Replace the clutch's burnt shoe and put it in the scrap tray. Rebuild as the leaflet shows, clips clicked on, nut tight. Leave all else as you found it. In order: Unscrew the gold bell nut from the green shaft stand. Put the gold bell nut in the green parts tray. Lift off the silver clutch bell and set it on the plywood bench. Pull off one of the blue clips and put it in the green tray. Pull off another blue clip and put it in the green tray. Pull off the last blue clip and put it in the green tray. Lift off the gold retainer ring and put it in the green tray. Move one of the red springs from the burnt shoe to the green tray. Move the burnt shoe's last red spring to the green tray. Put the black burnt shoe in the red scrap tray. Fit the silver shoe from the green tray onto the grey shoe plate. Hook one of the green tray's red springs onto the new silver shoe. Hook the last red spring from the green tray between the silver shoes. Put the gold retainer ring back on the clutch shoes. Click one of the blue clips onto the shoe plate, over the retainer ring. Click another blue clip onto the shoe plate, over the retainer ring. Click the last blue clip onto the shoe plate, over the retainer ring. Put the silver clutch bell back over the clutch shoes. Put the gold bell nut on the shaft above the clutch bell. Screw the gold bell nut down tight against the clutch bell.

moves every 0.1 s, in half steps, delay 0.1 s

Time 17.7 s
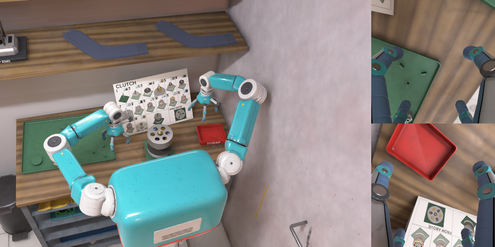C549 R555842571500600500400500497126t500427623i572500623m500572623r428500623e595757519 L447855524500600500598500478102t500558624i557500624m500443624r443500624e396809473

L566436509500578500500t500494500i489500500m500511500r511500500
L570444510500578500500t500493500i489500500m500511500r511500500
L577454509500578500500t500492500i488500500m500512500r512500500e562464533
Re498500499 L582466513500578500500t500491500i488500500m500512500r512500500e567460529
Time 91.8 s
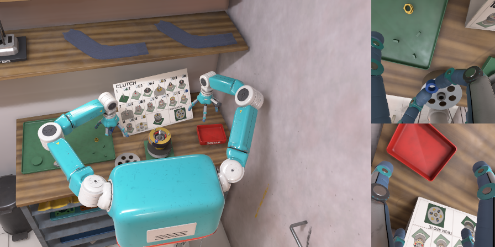C549 R556842571500600500400500498126t500427623i572500623m500572623r428500623e592761514 L437850530500600500524500597012t500513612i583500618m500488611r417500618e389799479

L403540480500464500500i503500498
L405538481500464500500i502500498r496500497
L402538482500464500500r494500496
L402540482500464500500i502500499
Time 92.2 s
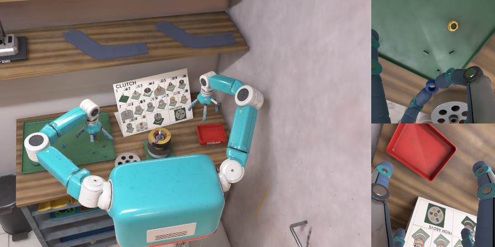C549 R556842571500600500400500498126t500427623i572500623m500572623r428500623e592761514 L416859526500600500496500600012t500513612i587500615m500488611r414500617e378803467

L405542481500464500500i502500499
L409548482500466500500
L427562484501474503500m500502498
L448574488501484503500
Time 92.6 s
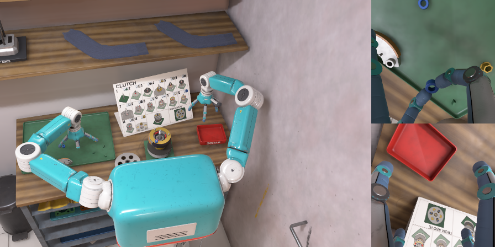C549 R556842571500600500400500498126t500427623i572500623m500572623r428500623e592761514 L395870523501600500471500596012t500513612i589500614m500488611r408500612e371806456

L471572493
L489560495500498500500
L499540497
L501524498
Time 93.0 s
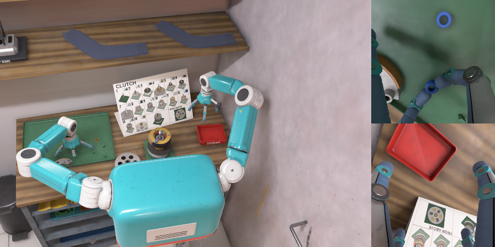C549 R556843571500600500400500498126t500427623i572500623m500572623r428500623e592761514 L390885522500600499466501594012t500513611i589500614m500487611r408500612e371812455

L501514498
L501510498
hold
hold
